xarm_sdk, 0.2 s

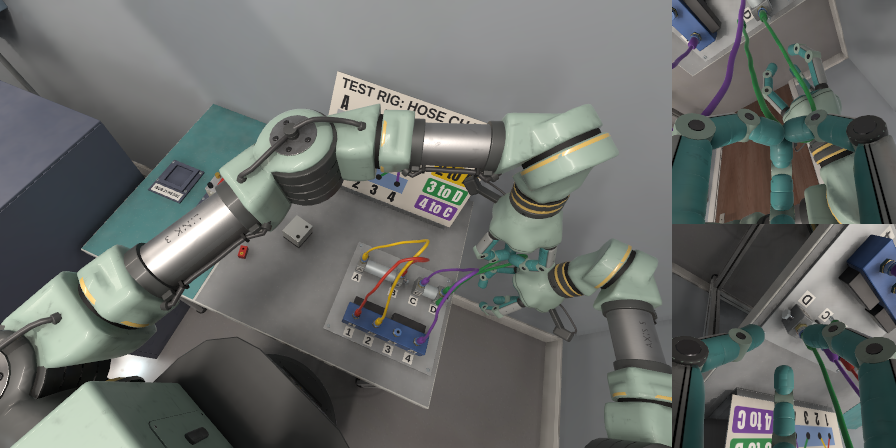R 610 -194 135, -17 28 -95, -47 82 32, 37, tips 0 -27 146, 23 13 146, -23 13 147. L 582 -133 317, 11 -32 -94, 95 32 0, 1, tips 0 8 134, 8 -4 129, -6 -6 134. Base. Camera 223 -6 765, 41 25 -88, 65 -76 9
right.set_servo_cartesian([609.8, -194.3, 134.7, 161.0, -0.4, -150.4])
right.set_gripper_position(221)
right.move_thumb(0.0, -26.7, 146.3)
right.move_index(22.7, 13.0, 146.3)
right.move_middle(-23.1, 13.3, 146.6)
left.set_servo_cartesian([582.0, -133.5, 317.1, 180.0, 19.8, 108.4])
left.set_gripper_position(6)
left.move_thumb(0.0, 7.9, 134.2)
left.move_index(8.0, -4.3, 129.3)
left.move_middle(-6.1, -5.9, 134.0)
base.move(0.0, 0.0, 0.0)

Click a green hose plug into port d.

right.set_servo_cartesian([571.6, -207.7, 154.1, 154.7, 0.4, -156.7])
right.set_gripper_position(370)
right.move_thumb(0.0, -40.0, 146.3)
right.move_index(35.0, 20.1, 146.3)
right.move_middle(-34.8, 20.4, 146.6)
left.set_servo_cartesian([581.3, -134.7, 317.3, 180.0, 19.7, 108.4])
left.set_gripper_position(0)
left.move_thumb(0.0, -0.1, 128.2)
left.move_index(6.1, -3.3, 128.0)
left.move_middle(3.3, 1.8, 126.6)
